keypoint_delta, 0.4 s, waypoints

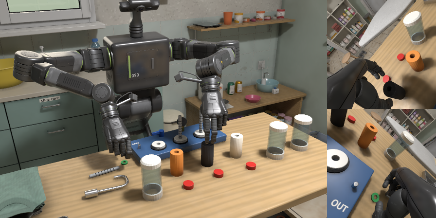R -155 546 897, 0 100 0, 48 0 -88, 20, tips 17 22 106, 17 71 108, 6 44 74, -10 40 66, -21 39 60. L 130 462 878, -1 100 0, -4 0 100, 55, tips 15 -12 125, 24 -81 126, 6 -82 126, -10 -40 66, -21 -39 60. Camera 576, -1 39 92, 100 3 0

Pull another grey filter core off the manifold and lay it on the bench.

R531464514495500501508500499t500497500i500503500m500500500r500500499l500500500 L534471538439495484451493494t500497500i500501500m500501500r500500500l500500500
